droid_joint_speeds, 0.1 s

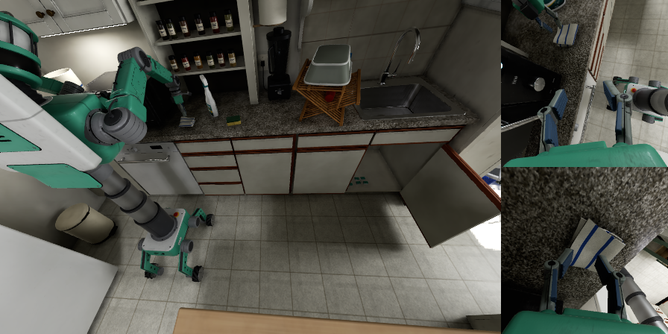R joints 112 -14 -3 62 9 -58 73, 606 -182 945, -16 -4 -99, -91 -39 16, 39. L joints 113 36 72 137 70 49 -136, 376 48 1104, 32 -49 -81, -91 -41 -10, 60. Torso joints 405. Base. Camera -465 -813 1581, 65 14 -75, 8 -99 -12

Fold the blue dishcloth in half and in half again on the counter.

[0.04, 0.07, 0.13, 0.10, -0.17, 0.12, -0.57, 0.70, 0.00, 0.00, 0.00, 0.00, 0.00, 0.00, 0.00, 0.48, 0.000, 0.000, 0.000, 0.00]
